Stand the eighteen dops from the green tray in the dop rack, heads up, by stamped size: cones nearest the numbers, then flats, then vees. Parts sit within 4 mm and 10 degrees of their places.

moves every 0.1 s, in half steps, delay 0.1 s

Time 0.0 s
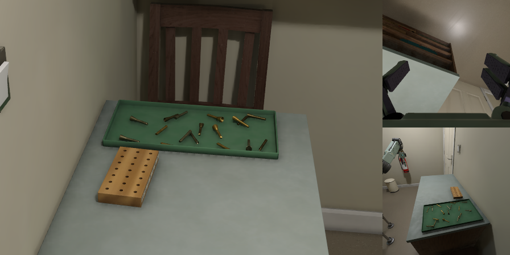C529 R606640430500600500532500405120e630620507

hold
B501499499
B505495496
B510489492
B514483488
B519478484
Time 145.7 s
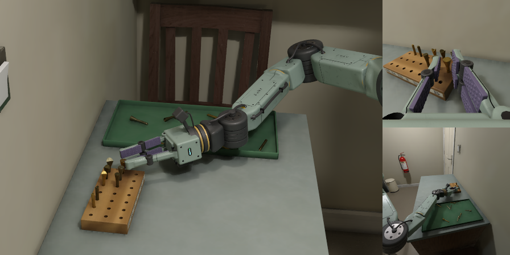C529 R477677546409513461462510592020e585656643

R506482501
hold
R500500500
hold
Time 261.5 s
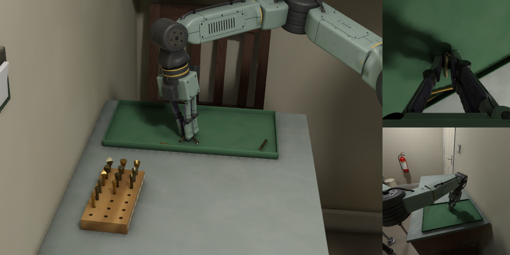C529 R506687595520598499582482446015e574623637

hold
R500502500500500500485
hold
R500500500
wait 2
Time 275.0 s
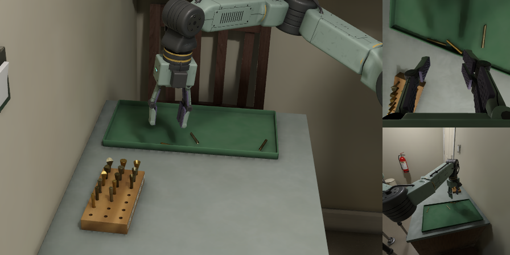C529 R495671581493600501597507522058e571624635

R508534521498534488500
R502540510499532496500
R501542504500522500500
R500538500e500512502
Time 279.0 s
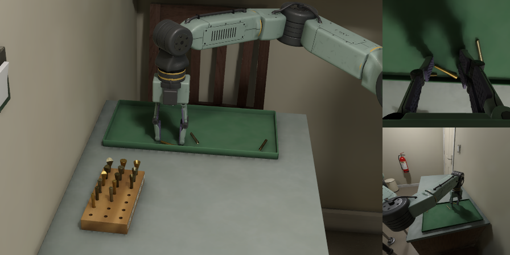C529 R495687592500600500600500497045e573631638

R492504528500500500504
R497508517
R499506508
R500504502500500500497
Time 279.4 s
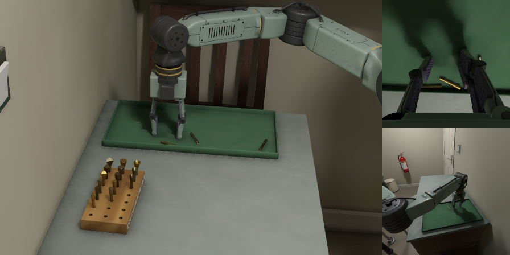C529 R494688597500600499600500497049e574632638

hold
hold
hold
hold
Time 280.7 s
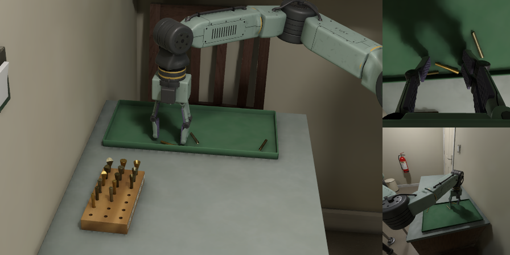C529 R496686588500600500598500482057e572630636

hold
R500500500
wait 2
R502502498
R501504496
R501508496
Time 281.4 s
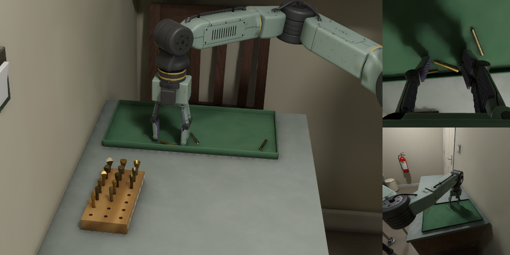C529 R496686587500600500598500482057e572630636

R500510498
R500508500
hold
hold
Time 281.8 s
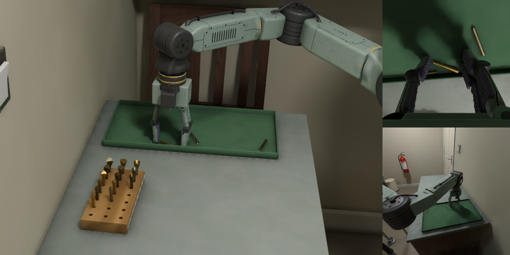C529 R496688587500600500598500482057e572631636

hold
R500500500500500500489
R500502498
hold
hold
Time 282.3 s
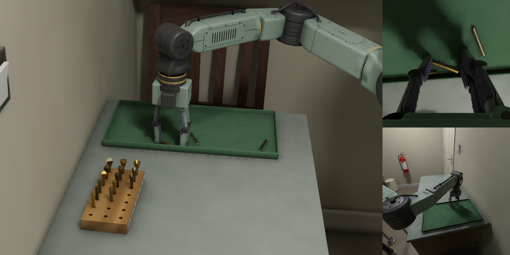C529 R496688587500600500598500482047e572631636

R500502500500502500497
hold
R498502500500500500500
hold
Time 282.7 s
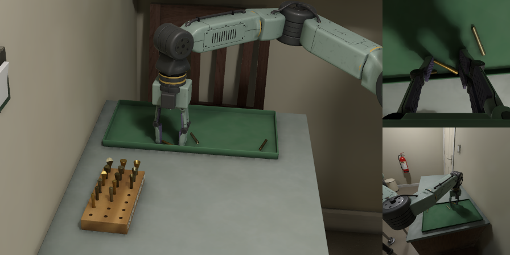C529 R496688587500600500598500482045e572631636

hold
hold
R495502505
R491502510
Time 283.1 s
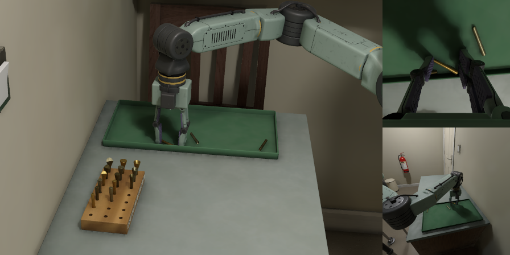C529 R496688587500600500598500482044e571631636

R486502514500500500504
R483504521
R481504521
R481502521500500500497
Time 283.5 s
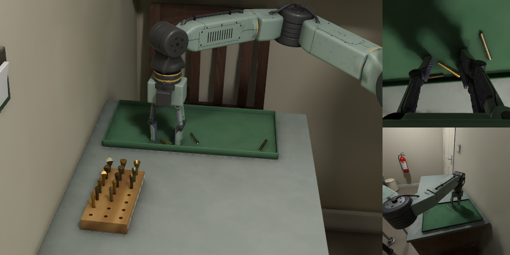C529 R493688590500600499598500482048e571632636

R481502519
R481500519
R479500520
R478500516
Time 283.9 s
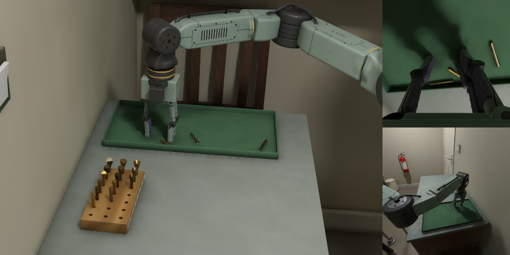C529 R488688594500600499598499482045e569632635

R484500513
R489500510e500492498
hold
hold
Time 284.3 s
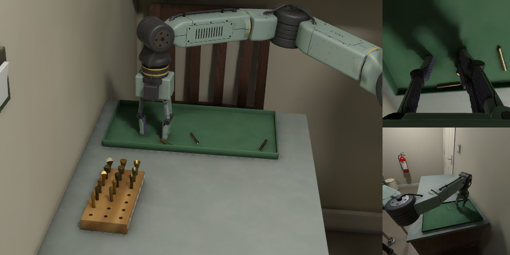C529 R486688597500600500598500482045e568631634

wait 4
R500500498
hold
hold
hold
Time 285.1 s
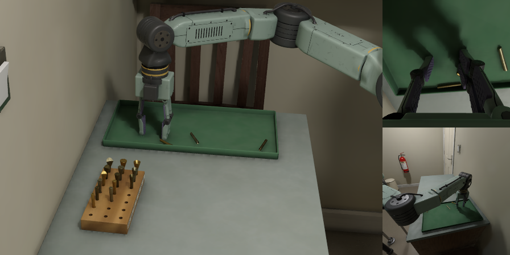C529 R486688596500600500598500482045e568631634

hold
hold
R500490502
R498482502
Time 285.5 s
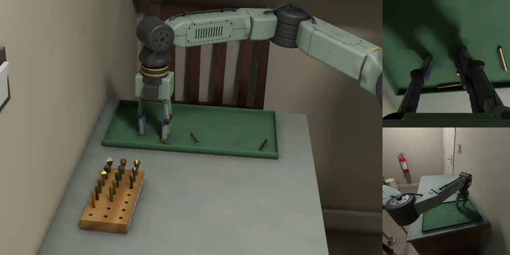C529 R486688596500600500598500482045e568631634

R498486502
R500496500
hold
hold
hold
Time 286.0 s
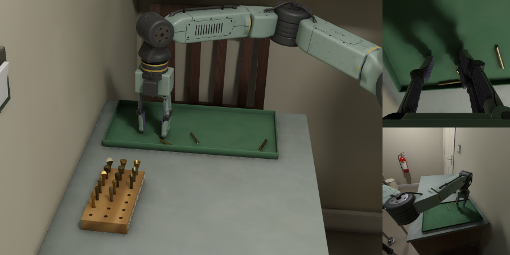C529 R486685597500600500598500482045e568630633

R502496498500492500466
R503490493500482500500
R505492491500472500500
R506496489500466500500
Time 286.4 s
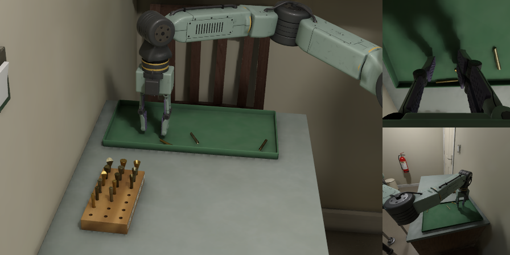C529 R486684596500600500600500494031e568630633

R506498489500462500500
R506498489500462500500e500494500
R506500489500464500500
R508500489500464500500
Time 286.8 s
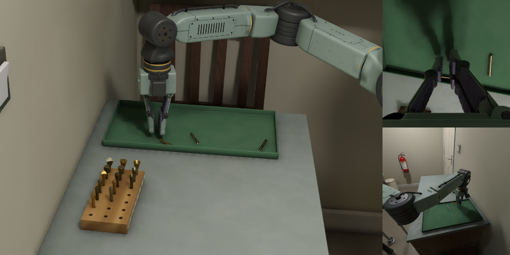C529 R488684593500600500598500522011e568630634

R508502489500462500500
R507502491500464500500
R507502491500464500500
R508502489500464500500e502498502
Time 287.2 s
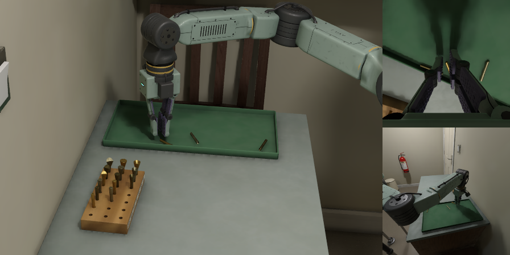C529 R489684591500600500588500548011e568631634

R508502489500462500500e502496502
R507500491500464500500
R505500493500472500500
R503502493500482500500
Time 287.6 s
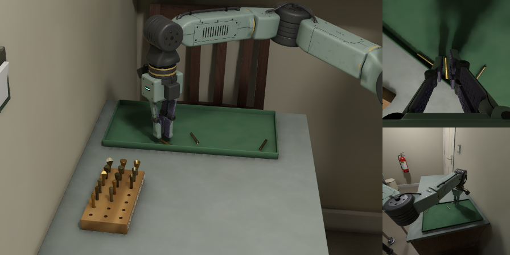C529 R491684589500600500573500568011e569631634

R501502496500492500500
R500500498500498500500
hold
hold
R500508502
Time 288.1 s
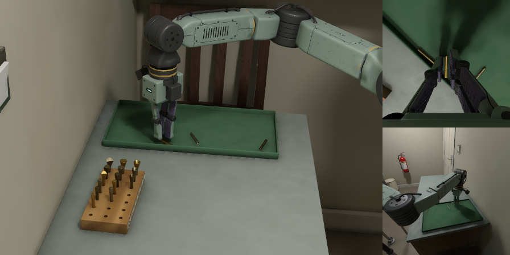C529 R491684588500600500570500571011e568631634

R498516502
R498520502
R498516502
R500510502
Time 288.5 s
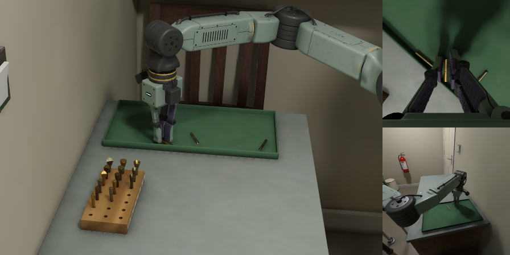C529 R491688589500600500570500571011e568633634

hold
hold
R500502500500500500489
hold
hold
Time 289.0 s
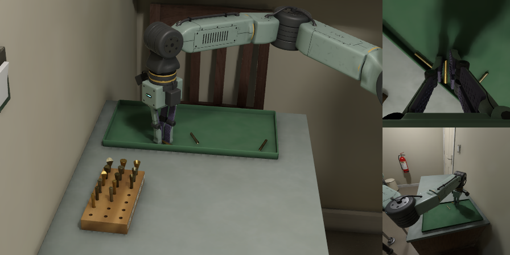C529 R491688589500600500570500571010e569634634

hold
hold
hold
hold
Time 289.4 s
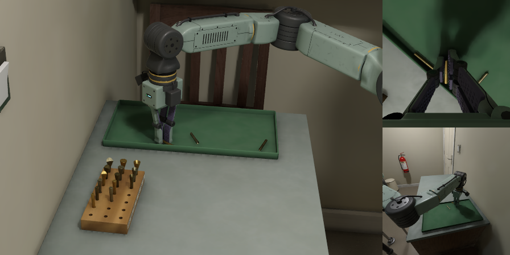C529 R491688589500600500570500571006e569634634

hold
hold
hold
hold
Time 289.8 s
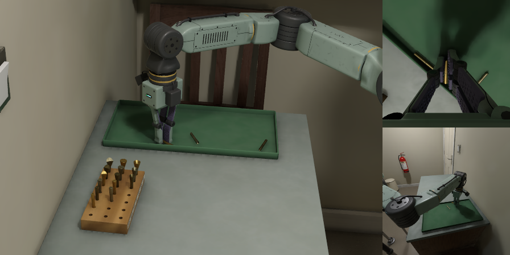C529 R491688589500600500570500571005e569634634

hold
R500498500
R500496500500498500500
R498496502500492500500
R497496505500486500500
R496498511500476500500e500494500
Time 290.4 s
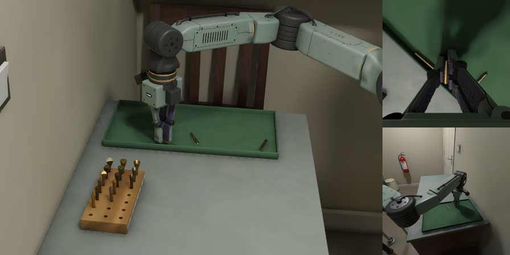C529 R490688589500600500566500575005e569633634

R494500513500466500500e502496502
R494500515500462500500e502500502
R492500515500464500500e502504502
R493500517500464500500e502500502
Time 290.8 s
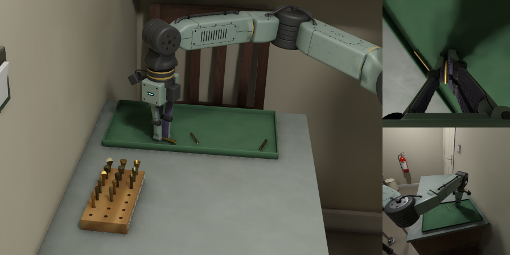C529 R489688592500600500544500590005e569633634

R495500517500464500500
R495500517500464502500
R494500515500466502500
R496502511500474500500
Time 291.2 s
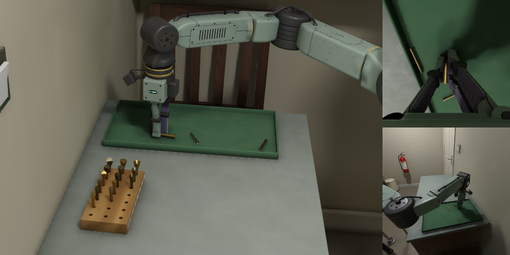C529 R488687596499600500519500598005e569634635

R497504507502486500500
R498506502502494500500
R500504500500498500500
hold
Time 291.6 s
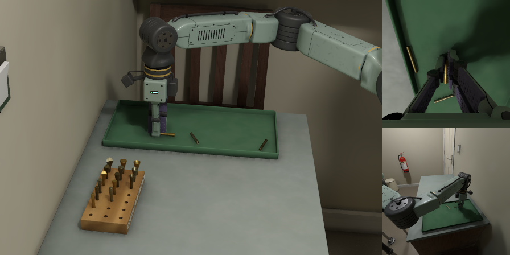C529 R487688597500600500512500599005e569634635

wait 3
R500502500
hold
hold
R500502502500500500514
R500498502500500500510
R500490500
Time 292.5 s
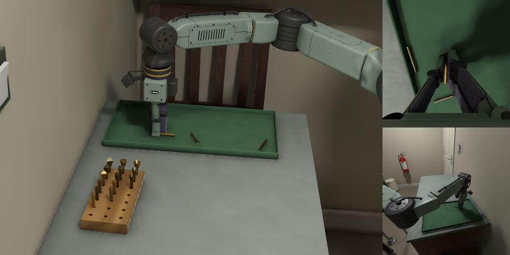C529 R487688597500600500512500599008e569634635

R500482498500502500500
R500480498500510500500
R500484500500526500500e500484498
R500490500500560500500e502486500
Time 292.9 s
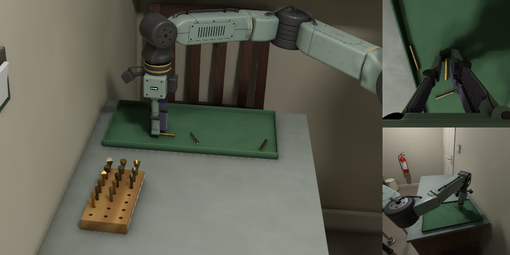C529 R487685597500600500517500599016e569632634

R500496502500592500500e502490500
R500500500500604500500e500494500
R500502502500608500500e500498500
R500500500500610500500e502498502
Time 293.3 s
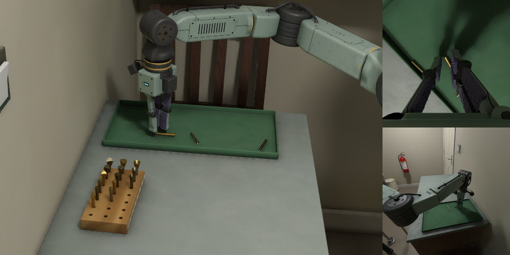C529 R487684597500600500575500567016e569630634

R500502502500610500500e504496501
R500498500500610500500e502490500
R500500500500610500500e502494500
R500500498498610500500e500492500
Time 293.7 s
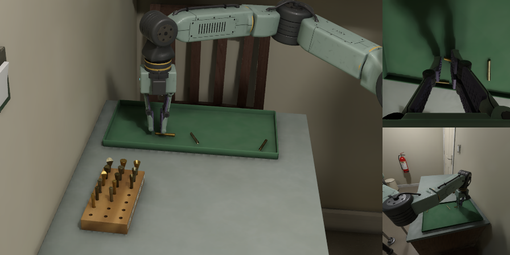C529 R487684597500600500600500492016e569629634

R500502500498608500500e500494500
R500500500500608500500e502492500
R500500500500608500500e502492500
R500498500500610500500e502490500
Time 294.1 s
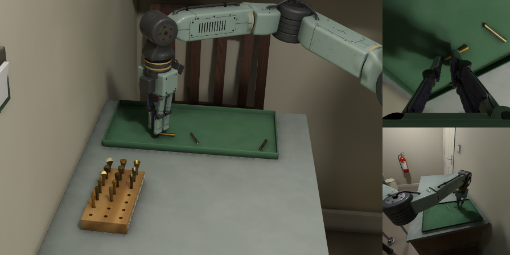C529 R487684597500600500563500422016e570628634

R504498501500604500500e502492502
R512500498500572500500e509494507
R518502497498538502500e516496512
R522504496498522502500
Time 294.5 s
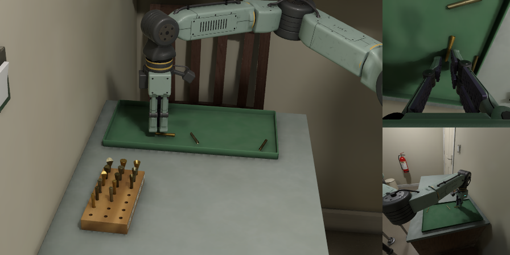C529 R489684596499600500504500400016e572626636

R526502496500518502500
R525500494500520502500
R523498494500518502500
R516500497500512500500
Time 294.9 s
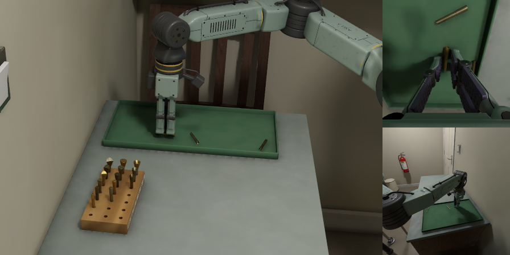C529 R494685596497600500489500401016e576626639

R506500499
hold
hold
R500510500
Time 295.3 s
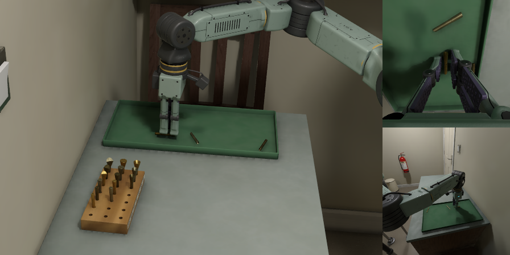C529 R496684595497600500486500401016e576626639

R500518502
R500520502
R500514500
hold
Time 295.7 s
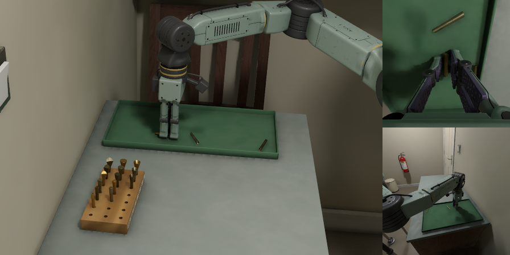C529 R496688595497600500486500401016e576628639

R500502500
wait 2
R500502500500500500484
R500504500
hold
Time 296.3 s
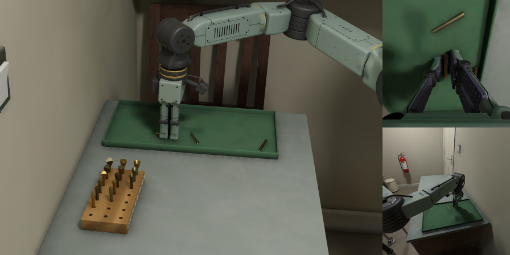C529 R496688595497600500486500401009e576628639

hold
hold
hold
hold
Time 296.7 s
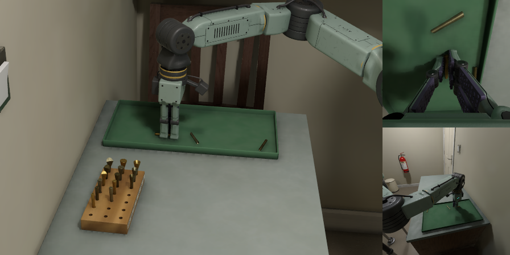C529 R496688595497600500486500401008e576628639

hold
hold
hold
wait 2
R500476502e504482499
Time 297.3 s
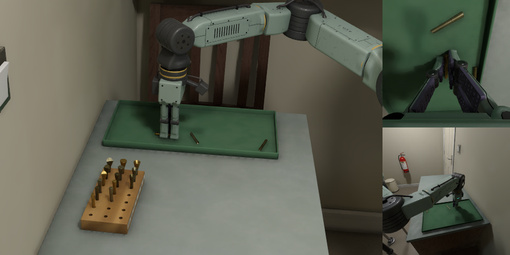C529 R496688595497600500486500401007e576628639

R500452500500496500500e501470496
R500446498500484500500
R498460498500470500500
R497470496502464500500
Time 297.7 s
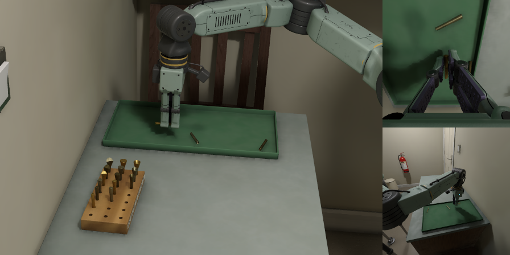C529 R496679595497600500498500400007e576623638

R497474494502464500500
R498476488503462504500
R498480486503464508500e504488499
R497480482504464510500e504488501
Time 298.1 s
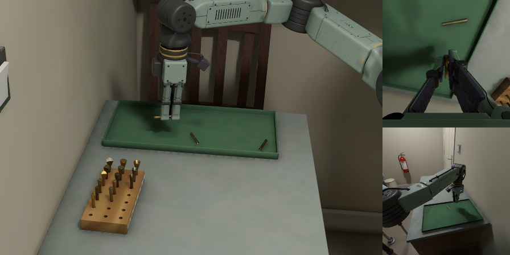C529 R495674593495600501525502403007e576622638

R497482480504464512500e504494501
R494486477504466512500e502498502
R492488477506466511500e502498500
R493486473506466513500e500496500
